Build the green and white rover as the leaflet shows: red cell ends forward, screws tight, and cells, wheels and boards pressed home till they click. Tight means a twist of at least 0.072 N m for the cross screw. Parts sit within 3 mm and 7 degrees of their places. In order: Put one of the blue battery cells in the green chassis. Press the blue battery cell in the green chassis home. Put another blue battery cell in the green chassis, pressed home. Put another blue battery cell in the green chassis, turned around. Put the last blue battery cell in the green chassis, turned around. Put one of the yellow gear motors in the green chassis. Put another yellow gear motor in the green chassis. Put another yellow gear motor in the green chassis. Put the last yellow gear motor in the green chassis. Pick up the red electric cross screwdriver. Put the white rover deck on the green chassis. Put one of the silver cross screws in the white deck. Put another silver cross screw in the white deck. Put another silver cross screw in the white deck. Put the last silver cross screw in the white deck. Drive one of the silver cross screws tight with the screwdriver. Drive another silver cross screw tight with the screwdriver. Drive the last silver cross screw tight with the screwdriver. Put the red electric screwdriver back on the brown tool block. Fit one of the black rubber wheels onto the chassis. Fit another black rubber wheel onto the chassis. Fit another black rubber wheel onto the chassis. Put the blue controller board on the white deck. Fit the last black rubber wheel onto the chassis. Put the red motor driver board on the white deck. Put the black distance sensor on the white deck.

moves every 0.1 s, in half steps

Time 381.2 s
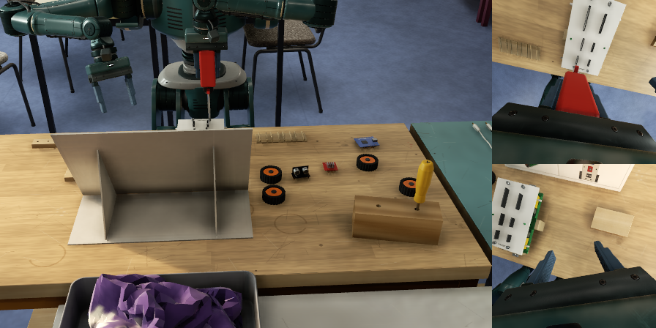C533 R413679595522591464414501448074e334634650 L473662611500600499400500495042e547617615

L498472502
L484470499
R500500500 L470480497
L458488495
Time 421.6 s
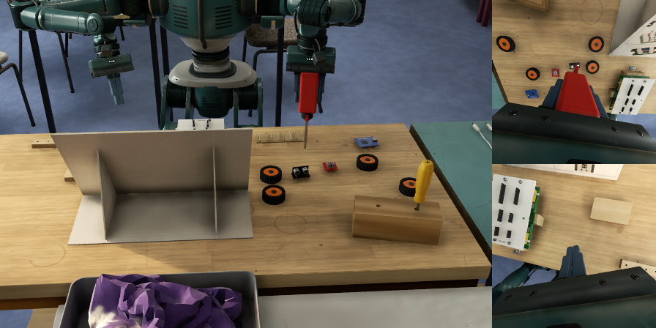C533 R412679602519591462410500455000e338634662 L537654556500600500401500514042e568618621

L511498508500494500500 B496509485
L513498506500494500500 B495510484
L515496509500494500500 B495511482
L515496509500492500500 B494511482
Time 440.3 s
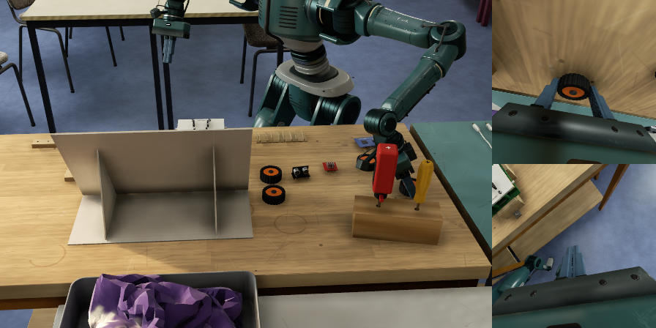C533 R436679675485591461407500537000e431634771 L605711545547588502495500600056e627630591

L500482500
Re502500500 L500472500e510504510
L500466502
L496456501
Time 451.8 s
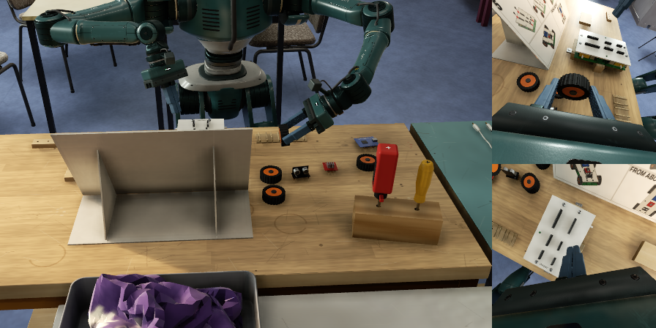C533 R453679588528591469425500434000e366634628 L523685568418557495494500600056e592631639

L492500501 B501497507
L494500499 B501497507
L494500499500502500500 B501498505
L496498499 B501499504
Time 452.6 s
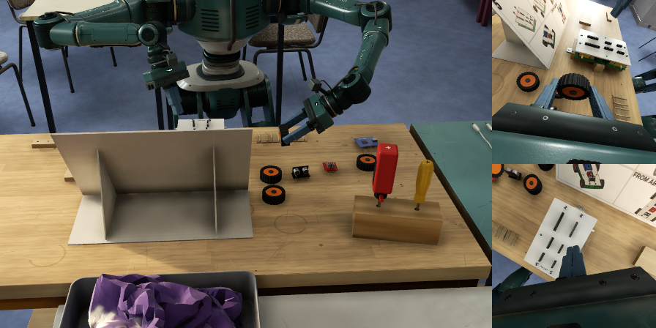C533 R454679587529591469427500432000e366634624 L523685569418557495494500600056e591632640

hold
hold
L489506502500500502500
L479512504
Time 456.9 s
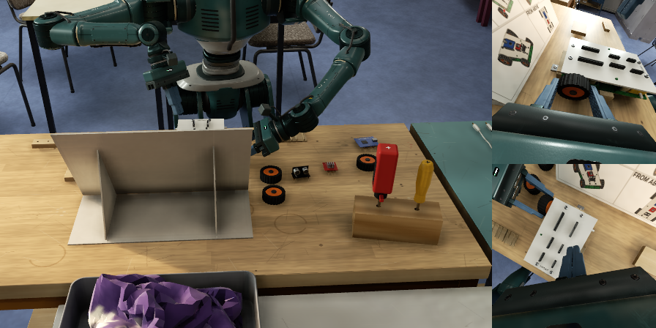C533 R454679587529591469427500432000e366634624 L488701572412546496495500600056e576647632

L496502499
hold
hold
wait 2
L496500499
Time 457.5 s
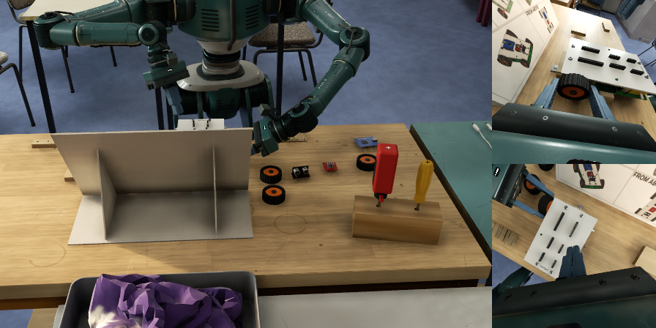C533 R454679587529591469427500432000e366634624 L488701572411546496496500600056e576647632

L494500499
L492500499
L494500499
L494500499500500502500
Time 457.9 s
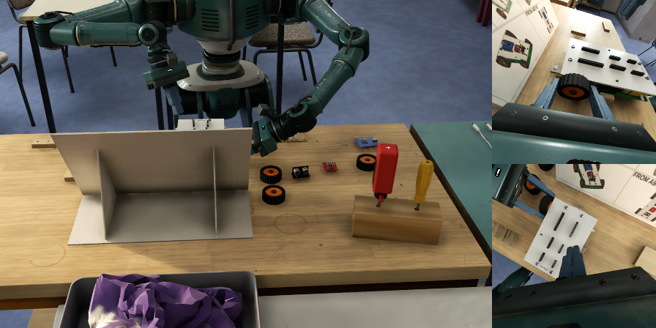C533 R454679587529591469427500432000e366634624 L487701571412546496496500600056e575647631

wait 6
L494500501
L492502501
L490502500
hold
L488502500
hold
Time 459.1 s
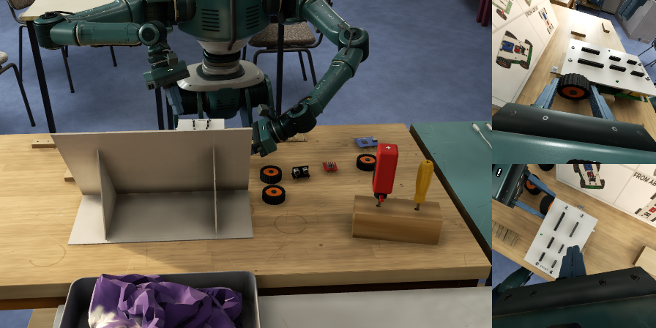C533 R454679587528591469427500432000e366634624 L487701571411546496496500600056e575647631

L489502502500500500500
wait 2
L494502501
L498502502
L504502501
L506504501
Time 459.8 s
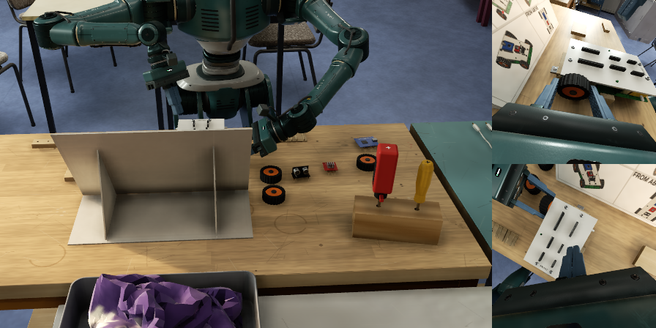C533 R454679587529591469427500432000e366634624 L487701571411546496496500600056e575648631

L506504501
hold
hold
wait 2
L508504501
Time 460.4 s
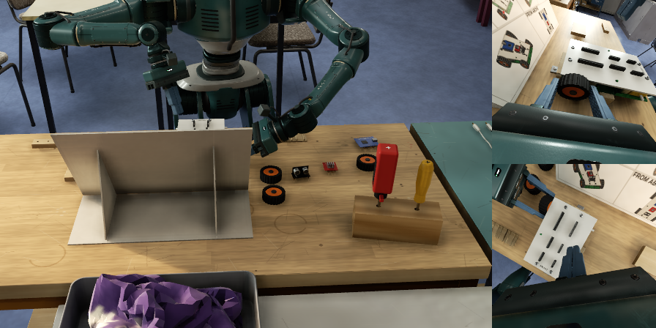C533 R454679587529591469427500432000e366634624 L487701571411545496496500600056e576648632

hold
L508504499
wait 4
L504504501
L502504500
L500504500
hold
hold
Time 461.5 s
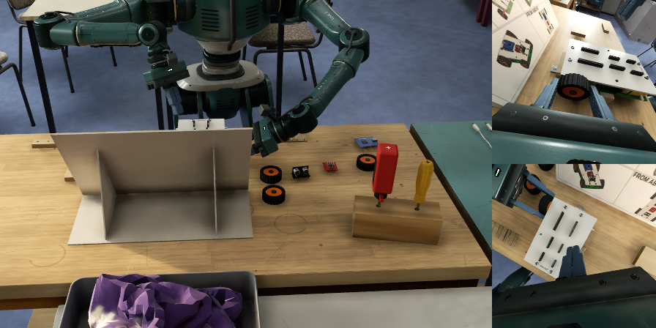C533 R454679587529591469427500432000e366634624 L488701572411545496496500600056e576648632

L502504500500500498517
hold
hold
hold
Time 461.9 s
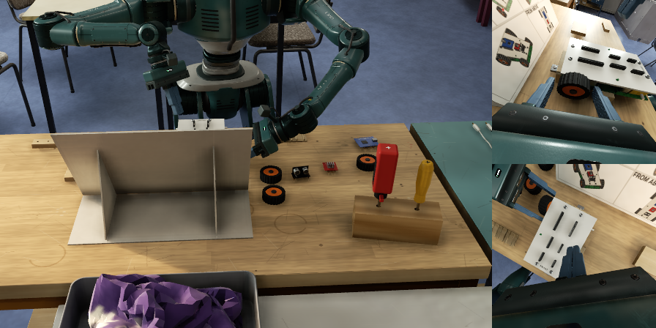C533 R454679587529591469427500432000e366634624 L488701572411546496496500600073e576648632

hold
hold
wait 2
L506498499
L516496501
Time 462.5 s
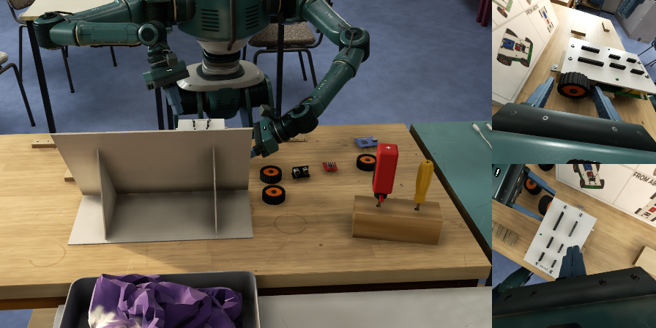C533 R454679587529591469427500432000e366634624 L489701571411546496496500600073e576648632

L528492501
L535490500
L540488501500500498500
L548484502501500494500
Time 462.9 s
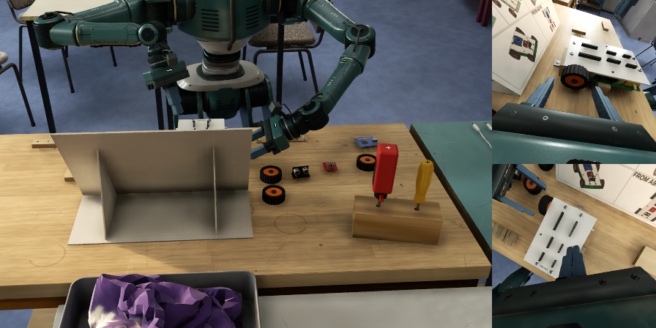C533 R454679587529591469427500432000e366634624 L496699572412547496496500600073e580646634

L561480501502500480500e525446507
L571476498502500468500e522422504
Re498496500 L581468500500500464500e521412508
L585468503503500462500
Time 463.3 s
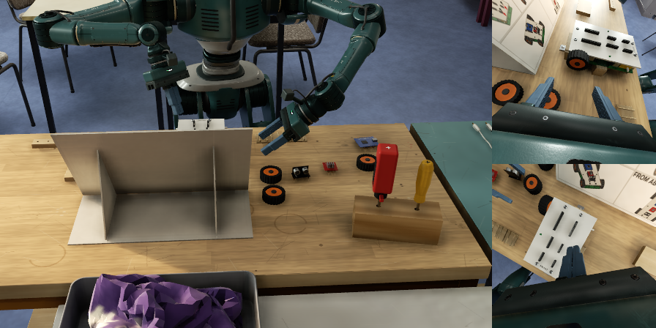C533 R454679587529591469427500432000e366633624 L512693572424565496495500600073e586632636

L589468504503500462500
R502498498500500500509 L587466503503500462500
R517502493 L589474504503500462500
R537504484500500500518 L587478501503500462500
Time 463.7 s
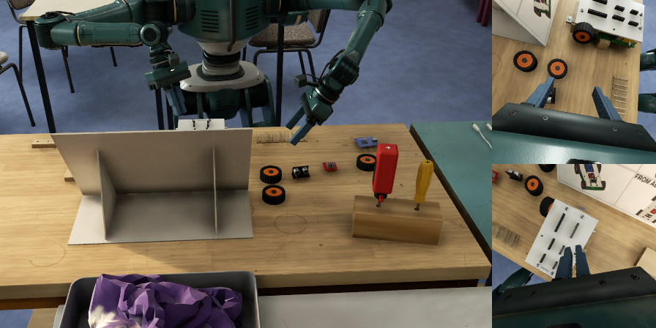C533 R456679586529591469427500432012e367634623 L530687573445583497495500600073e588617639

R562504472498500500500 L581490500503500460500
R577504465498498498521 L573500501503500460500e493468503
R586506462498498498500e576518436 L567506502501502462500e496482499
R586506460498500498521 L566510504501500462500e498490500
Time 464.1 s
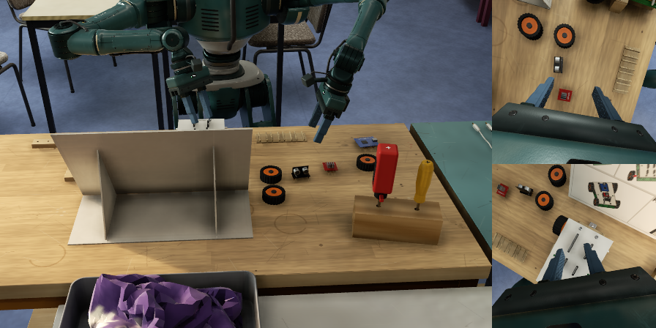C533 R473680579530590469427500431042e380636610 L546687573470595498495500600073e588610641

R584508462 L564512503503500462500e496494499
R582506462496498497521 L564510503503500460500e494496497
R584506464 L566508504503500462500e494498497
R584508464496498499513 L566508506503500462500e496502497
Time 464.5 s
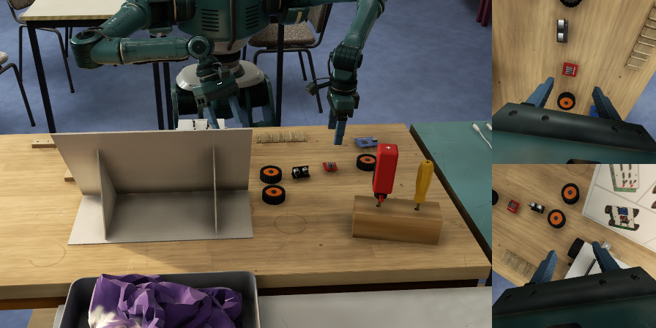C533 R490682571531590468428500431072e397638600 L560689574498600500495500600073e587610640

R586512464496500499500 L568508504503500462500e498504498
R583518466 L566508506501500462500e499506496
R581530468498502498500 L564510505501500460500e497510493
R577540469 L560510505503500462500e495514491
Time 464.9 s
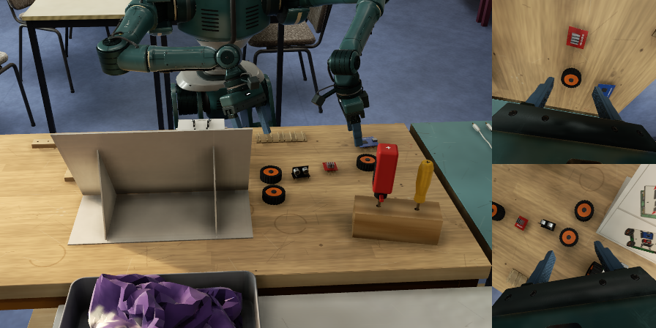C533 R508686564531589467427500431075e414641595 L573691575526597501495500600073e587611640

R566552473498502498500 L556516504502500464500e494520489
R551562478 L550528503502500468500e496528489
R526560488498500498500 L533540500501502474500e496540487
R507548495 L513542498501500484500e494542487
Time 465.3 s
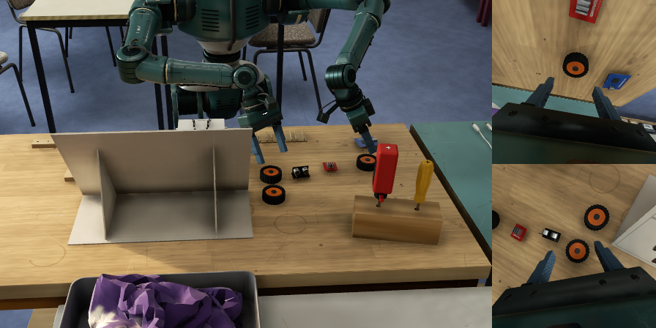C533 R517698560532589466427500432075e426646595 L582697575545589502495500600073e586617637

R498528498 L502530498501500492500e495530491
L500510500
hold
hold
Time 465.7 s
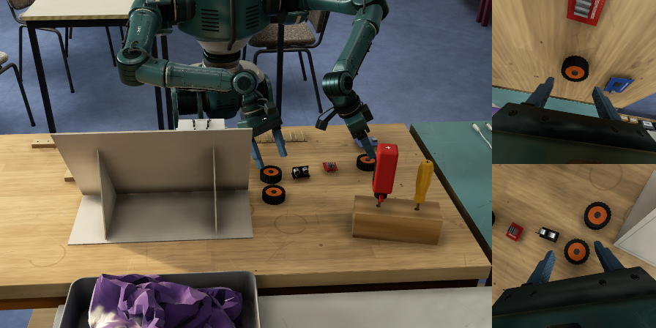C533 R517700560532588466427500432075e425648595 L582700575547588503495499600073e585621636

hold
R498506500 L500508500
R498512502 L500516500
R496522501 L500526498
R496528501 L500530498498500500500
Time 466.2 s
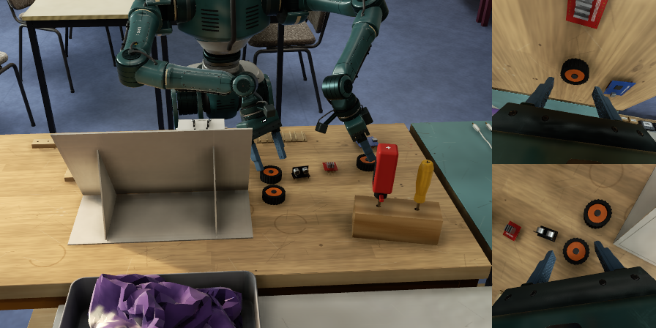C533 R516703560532588466427500432075e425649596 L582702575547588503495499600073e585622636

R496532499 L500536500
R498532500498502500500 L498534500
R498526500 L498528500
R498518500 L500520498
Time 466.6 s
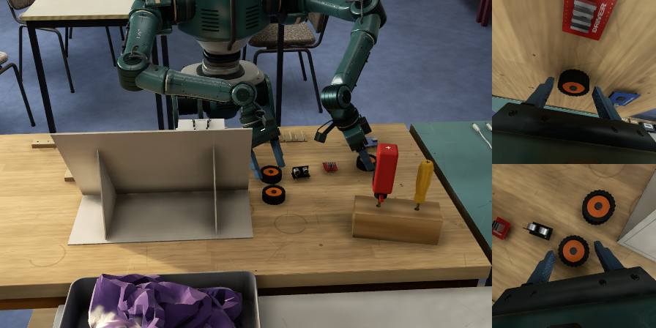C533 R515709560532588465426499432075e425652596 L582709575547588502495500600073e584626635

R498508500 L500512500
hold
hold
L500498500
hold
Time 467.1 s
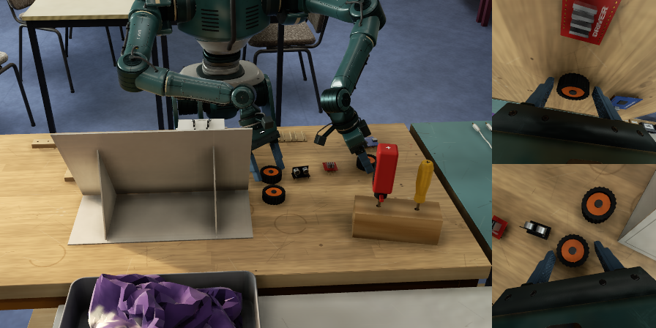C533 R515710560532588465426499432075e425653597 L582711575547588502495500600073e584627634

hold
R500502500
R500504500500500500460 L500500500500500500460
R500504500500500500460 L500500500500500500460
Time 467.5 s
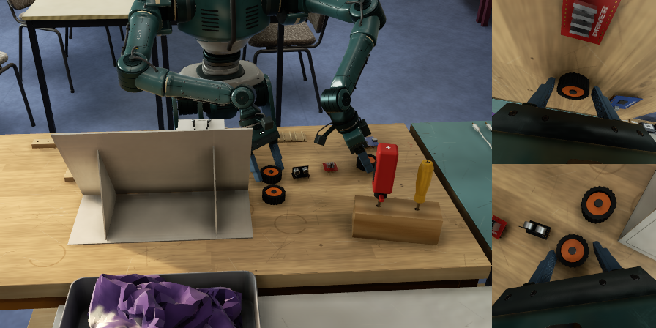C533 R515711560532588465426499432066e425653597 L582711575547588502495500600066e584627634

R500502500500500500460 L500500500500500500460
R500500500500500500460 L500500500500500500460
R500500500500500500490 L500500500500500500490
R500500500500500500490 L500500500500500500490
R500500500500500500490 L500500500500500500490
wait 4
R502492500 L500496500
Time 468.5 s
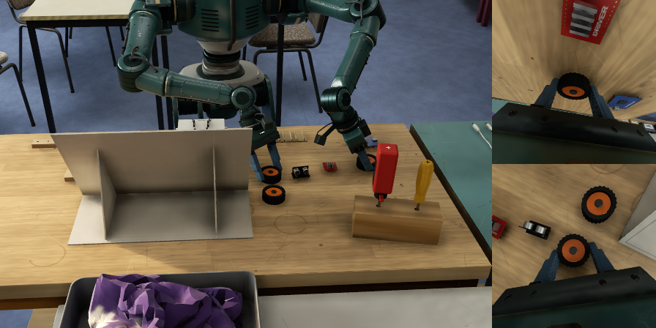C533 R515711560532588465426499432056e425653597 L582711575547588502495500600056e584627634

R502484502 L500490500
R502472502 L500482500
R500464502 L500478500
R500454502 L500476500
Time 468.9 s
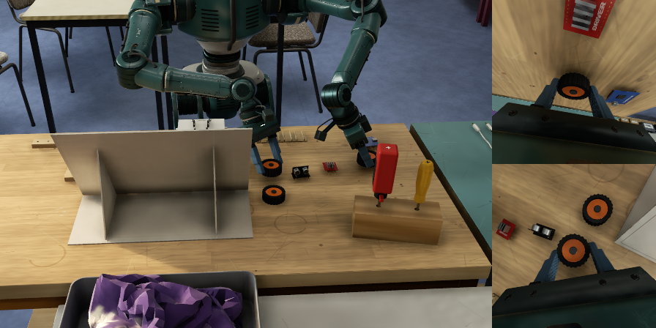C533 R515705561532588465426500432056e425650596 L582707575547588502495500600056e584625635

R499450504502500500500 L500474500
R491440505504504501500 L500470500
R478438508506508503500 L498468500
R465448514509518506500 L491466503
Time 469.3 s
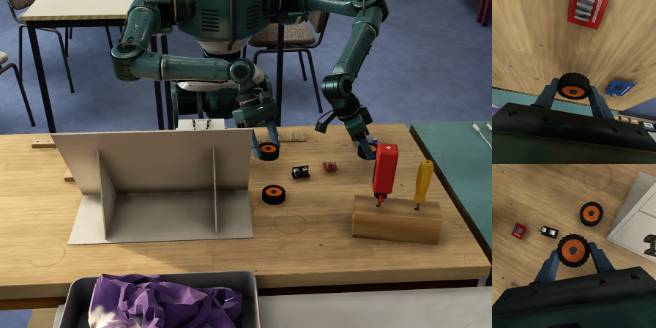C533 R512692562529589466424500435056e423644595 L582701575547588502495500600056e585622636

R456460517515528509500 L484466507500498502500
R450468520519532509500 L478472508500500510500
R442470518519532509500 L474480510499500518500
R440472520519532509500 L469488513500500522500
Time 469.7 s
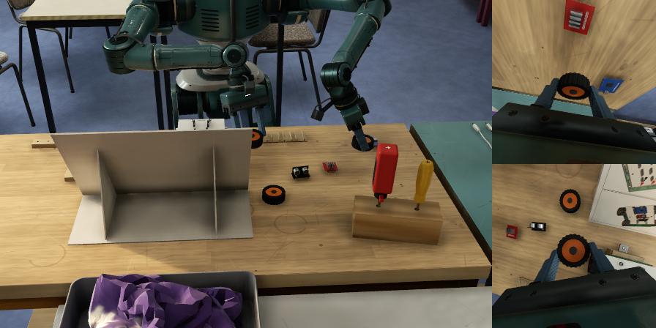C533 R501685566517595472411502455056e419640594 L577695577539592502495500600056e587619638

R439472524518534511500 L465488512500500524500
R437476521518534511500 L461492513500500524500
R438480517519532509500 L459492515497500526500
R447488513520532503500 L456492517499500526500
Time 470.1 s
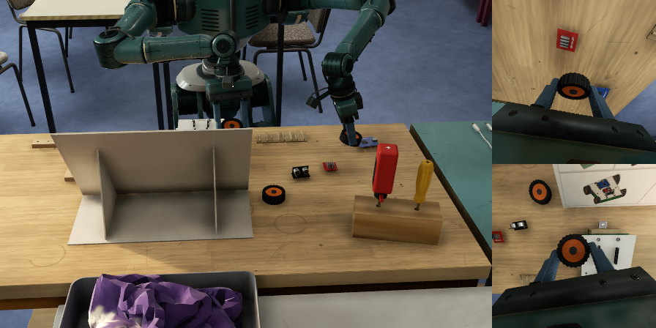C533 R488681570505598483403501477056e413636595 L569693580522598501495500600056e591618642

R457494511519534497500 L456492517500500524500
R462498509519534495500 L456492519500500524500
R462498509519532495500 L456492519500500524500e515498517
R462500508517532493500 L458490519500500524500
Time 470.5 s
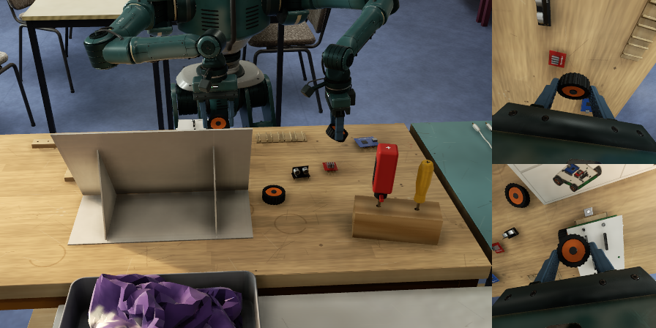C533 R480680572505600495400506502056e407637596 L560692584504600500495500600056e595619645

R462502506517534493500 L458490517498500524500
R462504506519534493500 L458492519498500524500
R464502508519532493500 L458492521500500524500
R464502508519532493500 L456490519499500526500
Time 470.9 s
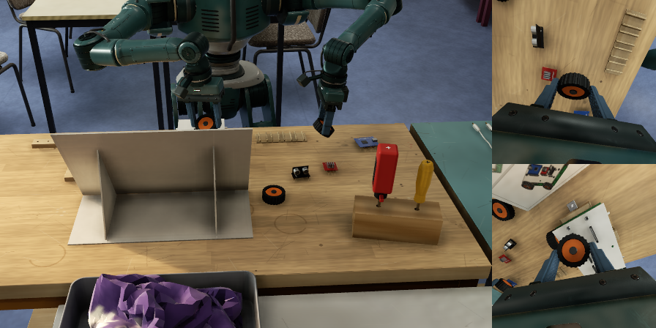C533 R472680574511599507404509527056e399639599 L551690588487599499495500600056e598620649

R464502506517534495500 L456490519499500526500
R462502506517534495500 L458492517500500524500
R462502506519532493500 L458494519500500524500
R462502506519532493500 L458494517500500524500
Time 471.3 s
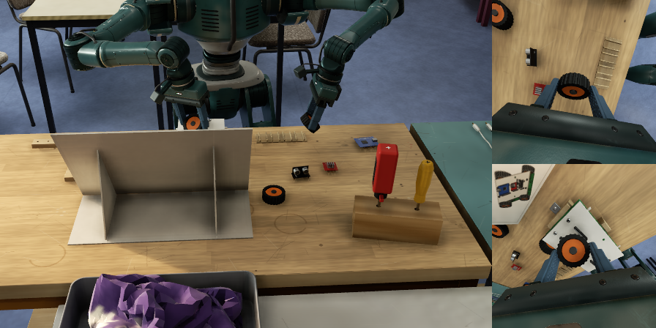C533 R464681575518597516414508550056e392641603 L542688591469595499495500600056e601623652

R463502504519532493500 L458494517500500524500
R463502504517534493500 L456494517498500524500
R463504504517534493500 L454498520498500524500
R465504504517532495500 L452500520500500524500
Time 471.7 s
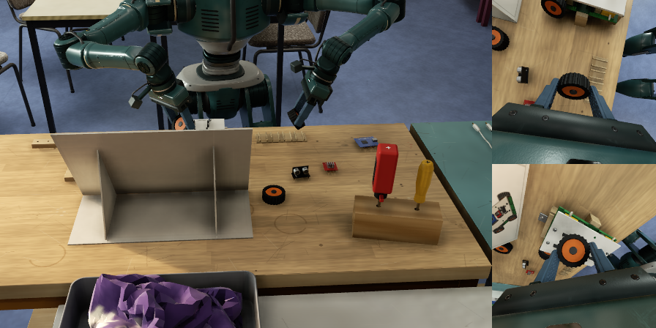C533 R457682576528593523429504570056e384642608 L532687595453588498495500600056e604626655

R465504502519532493500 L452504520499500526500
R468508498517530487500 L452506520497500526500e506518509
R468512494512528480500 L453508522498500524500
R467514494510528475500 L451508524500500524500
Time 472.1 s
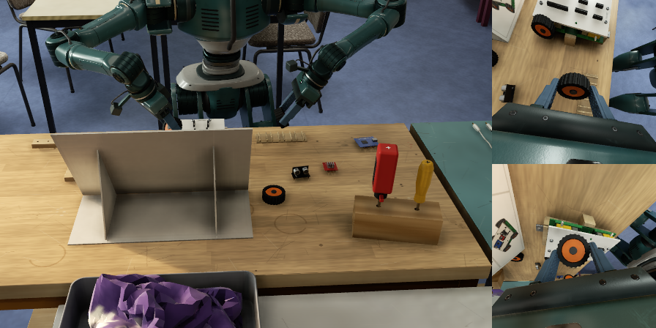C533 R450683575543587525446502584056e376643615 L522689600438579497495500600056e605631657

R467516492510528475500 L451508522500500524500
R467518492510528475500 L451510522500500524500
R467518490510528475500 L452512520498500524500
R467518490508528475500 L454512518497500526500
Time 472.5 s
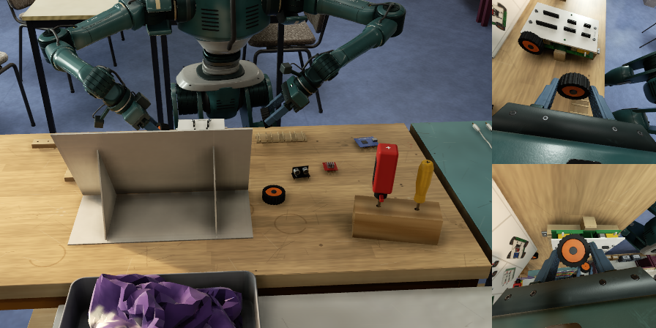C533 R443687573563575521465503594056e368645624 L512691604426567496495500600056e605638658

R470518489508528475500 L456512517498500524500
R472520489510528475500 L458514517500500524500
R477522490511526473500 L457518515500500522500
R490534488509524473500 L456528510499500518500
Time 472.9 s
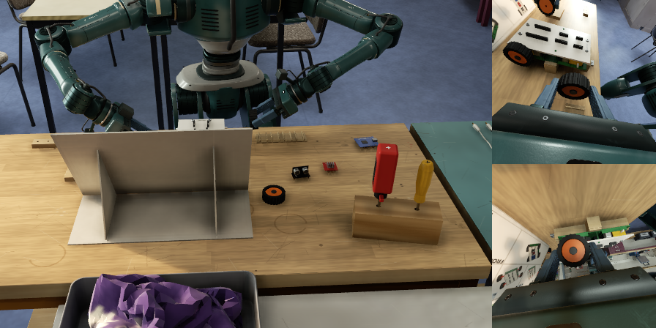C533 R438692571579561512484501599056e363645631 L503694607415553496495500600056e604646658

R500546488507522473500 L456536508500500514500
R514548490504516476500 L462534506500500510500
R523540494501510484500 L473526501499500508500
R519524497499504492500 L486514500
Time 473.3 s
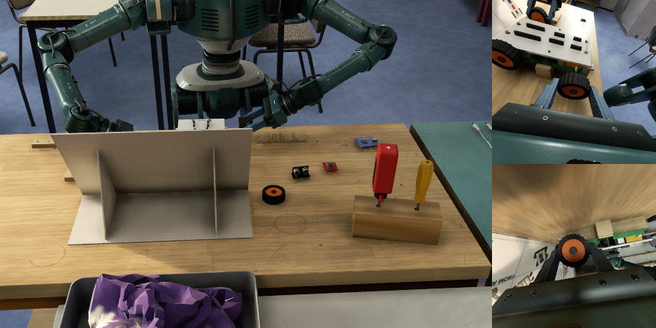C533 R441701569588548505495500600056e364651632 L496701608412547496495500600056e600655657

hold
hold
hold
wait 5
R504498501 L496500501
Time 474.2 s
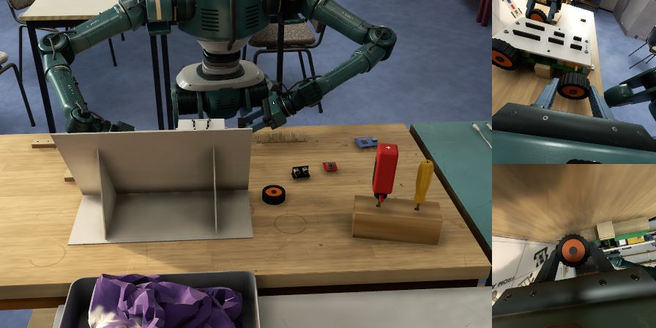C533 R441701569588548504495500600056e364651632 L496701608412547496495500600056e600655657

R508498501 L492498501
R514500502 L484498499500500502500
R516500503500502498500 L480498498
R518500503 L478500498
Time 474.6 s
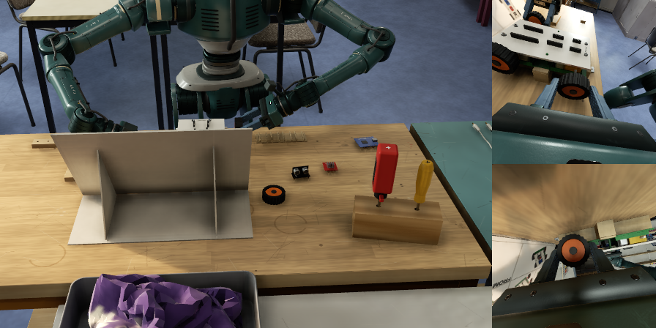C533 R443701569588547504495500600056e364652632 L493701608411546496495500600056e599656655

R516498503 L478498498
R512500500 L482498499500498500500
R508500499 L488498498
R504500499 L494500501
